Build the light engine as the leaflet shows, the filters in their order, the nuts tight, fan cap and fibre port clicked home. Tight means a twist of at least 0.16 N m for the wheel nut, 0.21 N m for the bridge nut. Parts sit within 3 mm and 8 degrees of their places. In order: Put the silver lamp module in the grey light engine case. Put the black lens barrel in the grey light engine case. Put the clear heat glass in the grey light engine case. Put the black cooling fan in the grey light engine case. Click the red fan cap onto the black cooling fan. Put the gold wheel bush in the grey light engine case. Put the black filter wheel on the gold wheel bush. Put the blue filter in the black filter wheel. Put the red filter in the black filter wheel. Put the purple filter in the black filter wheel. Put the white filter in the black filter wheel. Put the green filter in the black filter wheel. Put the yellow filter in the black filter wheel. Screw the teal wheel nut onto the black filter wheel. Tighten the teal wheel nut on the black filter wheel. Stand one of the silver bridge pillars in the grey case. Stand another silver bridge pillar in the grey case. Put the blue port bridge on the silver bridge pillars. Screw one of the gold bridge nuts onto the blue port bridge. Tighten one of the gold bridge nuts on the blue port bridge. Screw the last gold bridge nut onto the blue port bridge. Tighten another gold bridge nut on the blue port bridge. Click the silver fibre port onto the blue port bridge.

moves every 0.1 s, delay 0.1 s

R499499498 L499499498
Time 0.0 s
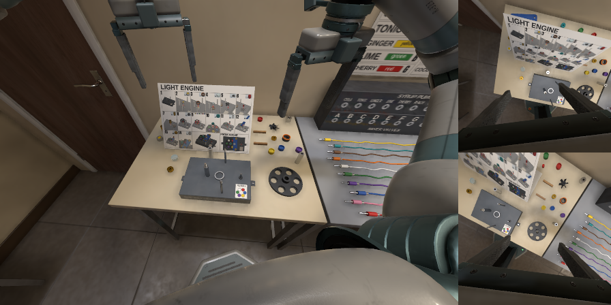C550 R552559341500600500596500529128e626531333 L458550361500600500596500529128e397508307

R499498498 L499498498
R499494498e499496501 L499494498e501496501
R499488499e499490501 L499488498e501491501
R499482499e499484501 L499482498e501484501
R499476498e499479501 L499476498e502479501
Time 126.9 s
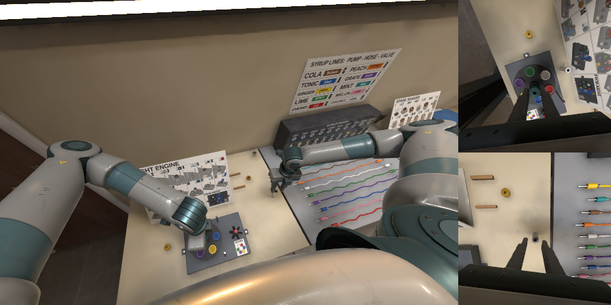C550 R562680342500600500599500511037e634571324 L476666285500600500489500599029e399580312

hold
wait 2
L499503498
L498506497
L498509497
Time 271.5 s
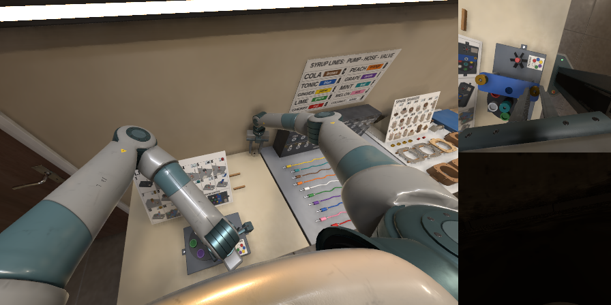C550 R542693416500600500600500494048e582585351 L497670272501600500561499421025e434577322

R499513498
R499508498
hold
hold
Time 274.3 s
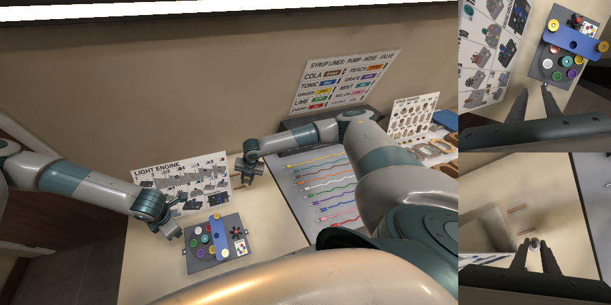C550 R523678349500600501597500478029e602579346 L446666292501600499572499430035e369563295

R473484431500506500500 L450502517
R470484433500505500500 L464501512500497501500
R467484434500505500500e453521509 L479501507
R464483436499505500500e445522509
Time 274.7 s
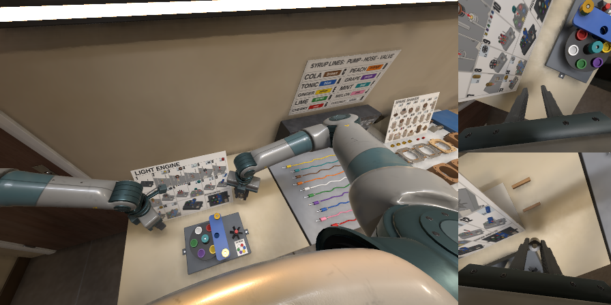C550 R514674327500600501596500471029e594585348 L429667298501600500575499433035e355560280

R462483437499505500500e437524506
R460484438499505500500e431525503 L499499500501500500500
R459484440500505500500 L500499499
R460485443500505500500
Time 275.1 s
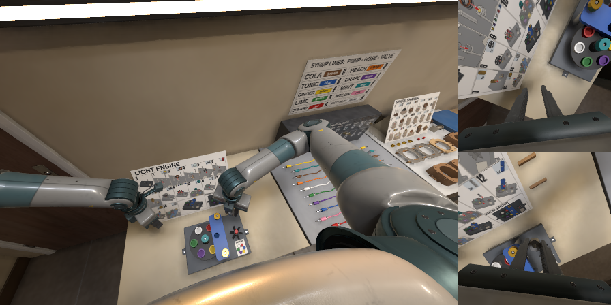C550 R502668307500600500594500466029e574593350 L426667299500600500575500434035e354560278

R465488451500504500500
R472493461500503501500
R483502474
R492509486
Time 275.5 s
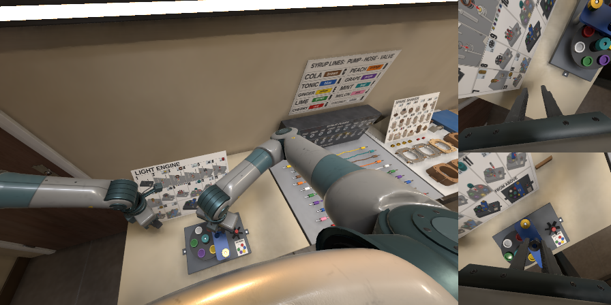C550 R491665291501600500592500462029e553600348 L426667299501600500575500434035e354560278

R499509493
hold
hold
hold
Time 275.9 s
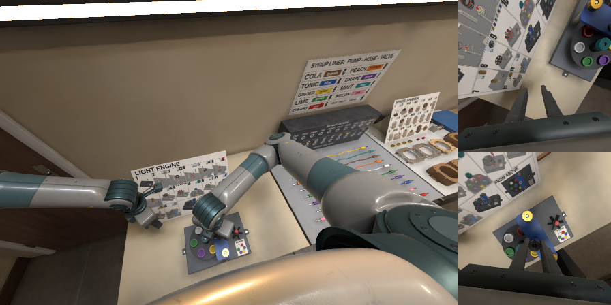C550 R489667288500600500592500461029e549603346 L426667299501600500575500434035e354560278

hold
hold
R501500500 L502499499
R502500500 L503499500
R503500500
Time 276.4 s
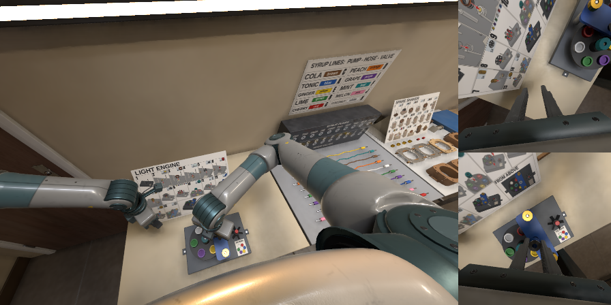C550 R488667288500600500592500461029e550604346 L426667299501600500575500434035e354560278

hold
L502499499
hold
hold
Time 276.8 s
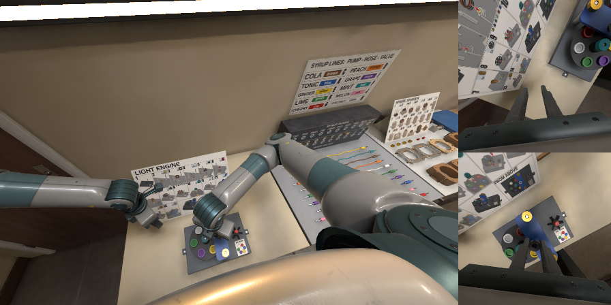C550 R489668288500600500592500461029e550604346 L426667299501600500575500434035e354560278

R501502500
R502504500
R502506500
R502507500
R502507499
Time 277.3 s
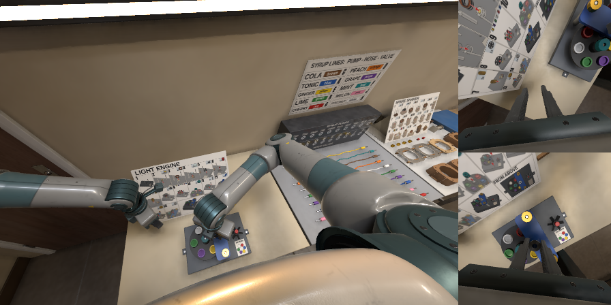C550 R489669288500600500592500461029e551604345 L426667299501600500575500434035e355560278

R502506499
hold
hold
R501500499
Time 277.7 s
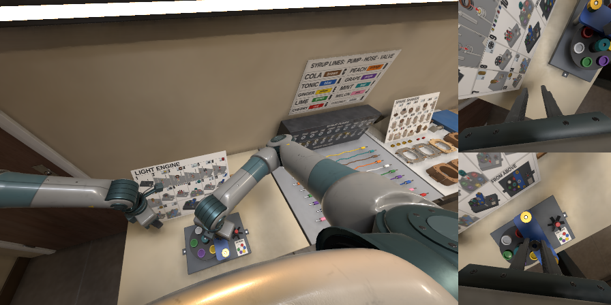C550 R489671288500600500592500461029e551605345 L426667299501600500575500434035e355560278

hold
hold
R501502499
R501504499
R502505499
R502505499
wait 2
R502503499
R502501499
hold
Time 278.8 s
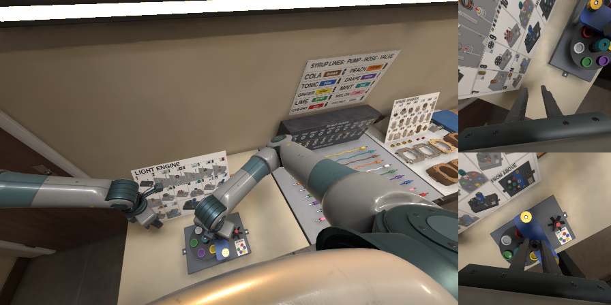C550 R489671288500600500592500461029e552605345 L426667299501600500575500434035e355560278

hold
hold
R502499499
R502498499
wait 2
R502498499500501500514
R502498499500501500507
hold
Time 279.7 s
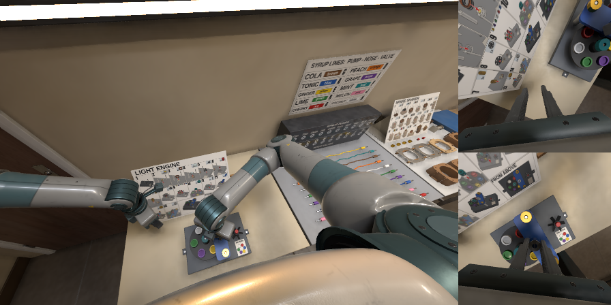C550 R489671288500600500592500461040e552605345 L426667299501600500575500434035e355560278

hold
R501498500
R501491499
R501480500
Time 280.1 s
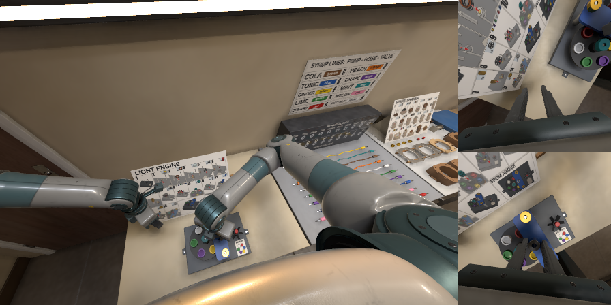C550 R489671288500600500592500460036e552605345 L426667299501600500575500434035e355560278

R499465504
R497452509
R495441515
R494435519e489449522
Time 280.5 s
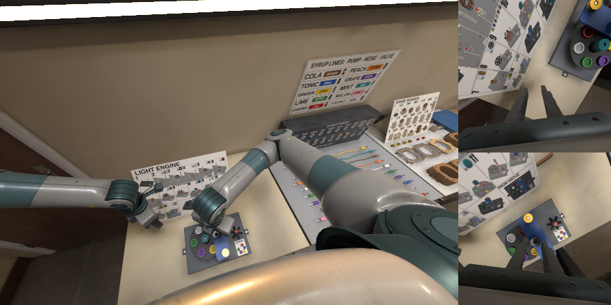C550 R488660290499600500592501460036e550600347 L426667299501600500575500434035e354560278

R494432521e490431526
R494431521500499499514e492425525
R495433520
R496438518500500500516
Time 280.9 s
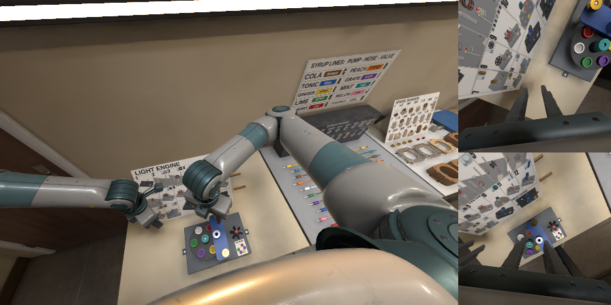C550 R486638297500600500592500460050e546581355 L426667299501600500575500434035e355560278

R498450515500500500500
R499464511
R500479506
R501489503
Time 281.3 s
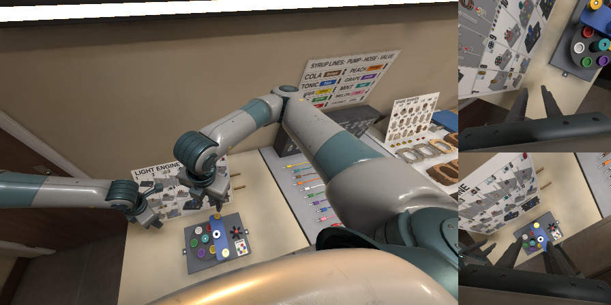C550 R485623302500600500592501461063e546566359 L426668299501600500575500434035e355560278

hold
hold
R501499499
hold
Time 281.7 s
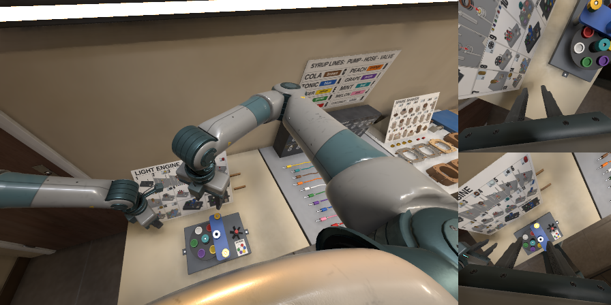C550 R485621302500600500592500461063e546564359 L426668299501600500575500434035e355560278

hold
hold
hold
hold
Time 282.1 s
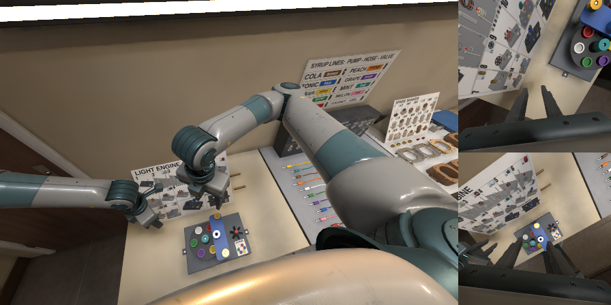C550 R485621302500600500592500461063e546564359 L426668299501600500575500434035e355560278

hold
hold
hold
hold
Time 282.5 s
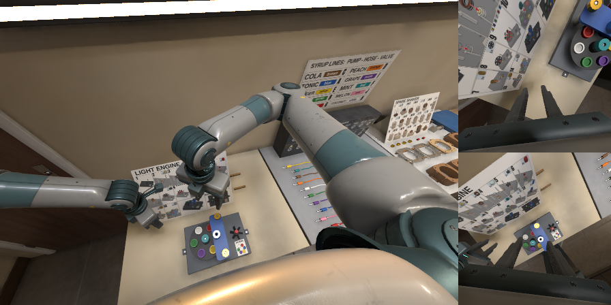C550 R485621302500600500592500461063e546564359 L426668299501600500575500434035e355560278

done
